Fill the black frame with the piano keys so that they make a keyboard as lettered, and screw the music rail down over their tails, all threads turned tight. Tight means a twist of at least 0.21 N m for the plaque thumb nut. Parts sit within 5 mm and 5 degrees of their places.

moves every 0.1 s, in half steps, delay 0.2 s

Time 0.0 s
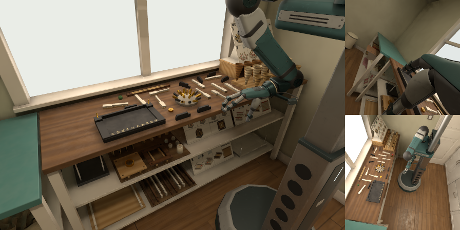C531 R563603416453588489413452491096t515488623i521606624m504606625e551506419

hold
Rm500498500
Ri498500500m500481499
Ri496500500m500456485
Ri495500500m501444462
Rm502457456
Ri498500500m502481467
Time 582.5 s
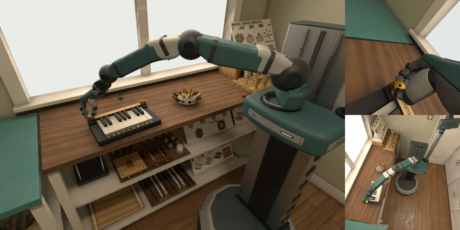C531 R405625446494599487408500539017t518532623i525564625m506563625e516541428

R503498507492512502500
R503498507492512502500
R503498507492512505500
R503498507492512505500
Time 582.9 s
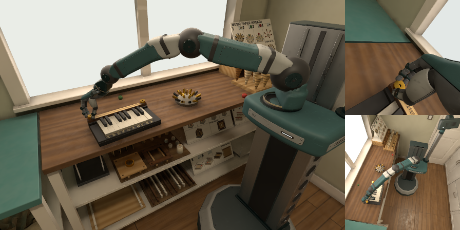C531 R405625446491598482411500546017t516532623i525564625m506564625e516540428

R503498507491512504500
R503498507492512505500
hold
hold
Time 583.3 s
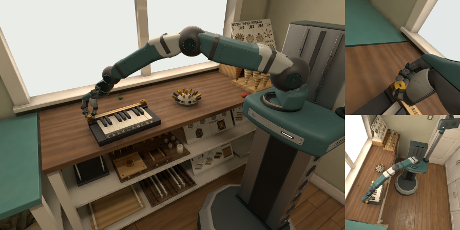C531 R405625446486596478415500553017t515532623i525564625m506564625e517538428

hold
R501498506498502499500
hold
hold
hold
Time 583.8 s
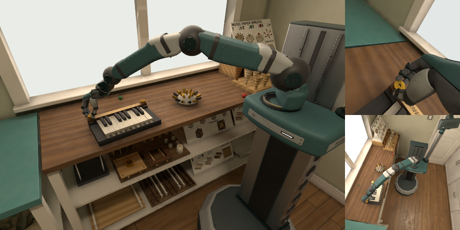C531 R405625446486596477415500553018t515531623i524564625m506564625e517538428

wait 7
R502496501
hold
hold
Rt505524491i498486496m499489496
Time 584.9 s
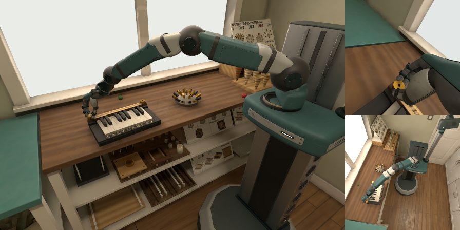C531 R405625446486596477415500553018t516531624i524565625m506563625e517538428

Rt501506498i499497499m500497499
Rt500498500i500502500m500501500
Rt501497500i500504500m500503500
Rt501493500i500506500m500506500
Rt500487500i500512500m500512500
Rt499490500i500507500m500509500
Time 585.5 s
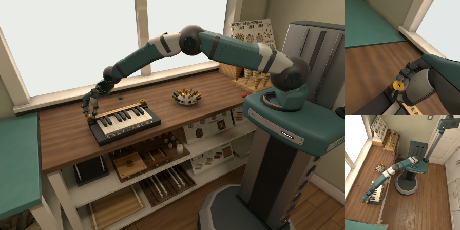C531 R405625447485596477416500554025t516527624i524569625m506567625e517538429

Ri500503500
Rt500499501
hold
hold
Rt500501500
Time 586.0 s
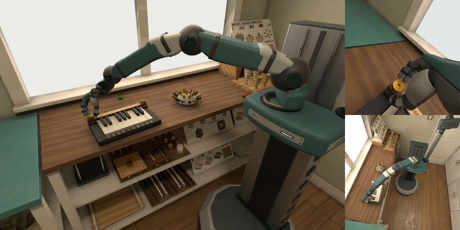C531 R405625447486596477416500554042t516518625i524575625m506576625e517538429

hold
R498502499
hold
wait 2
R500480500t500499500i500501500
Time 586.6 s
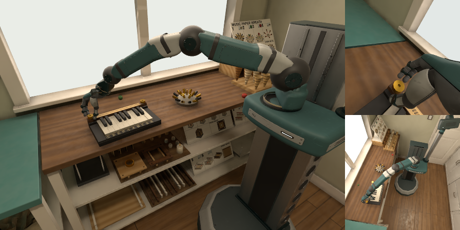C531 R405625446486596477416500554042t516519625i524575625m506576625e517538428

R503456499t500494500i500506500m500505500
R508432498t500482500i500518500m500517500
R517420496504496498500t500472499i500528499m500528500
R541426491510486495500t500476499i500524499m500525500
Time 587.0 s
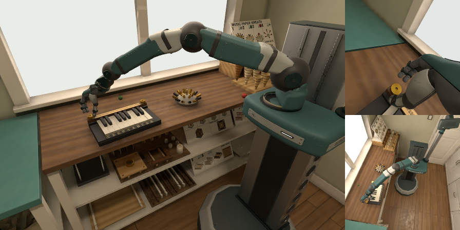C531 R406616446485596477416500554054t515513625i524582626m506581625e519532428

R563440486516480493500t500485498
R576454481519476493500
R578466481518474490500
R577474480518474490500
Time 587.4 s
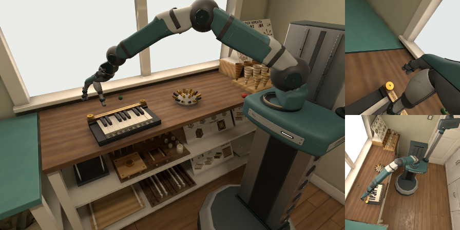C531 R418603444491599486409498542096t515489623i524604625m506606625e528514426

R573476482517476492500
R561478486514480492500
R545484488511484493500
R523494493
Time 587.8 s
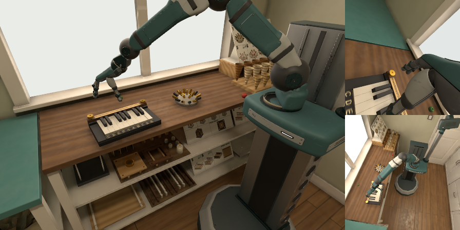C531 R434597441498600497403498525096t515488623i524604625m506606625e538501423

hold
hold
R500500500
hold
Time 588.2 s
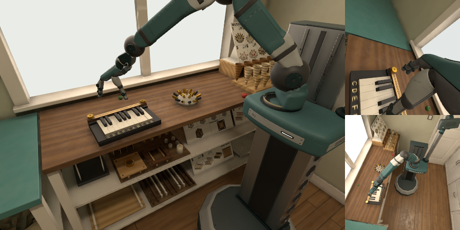C531 R437597440499600500402500521096t515488623i524604625m506606625e540499423

hold
hold
hold
hold
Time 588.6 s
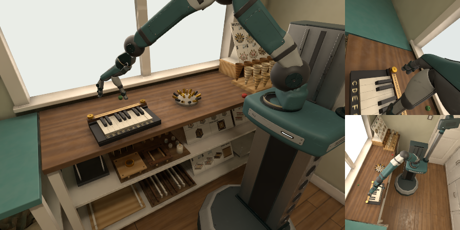C531 R437597440500600499402500521096t515488623i524604625m506606625e540499422

hold
hold
hold
hold
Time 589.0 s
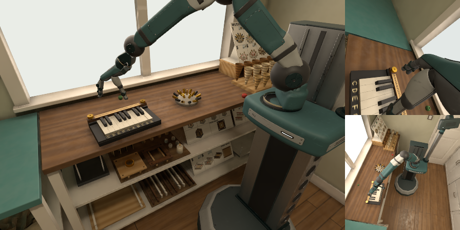C531 R437597440500600499402500521096t515488623i524604625m506606625e540499422

done
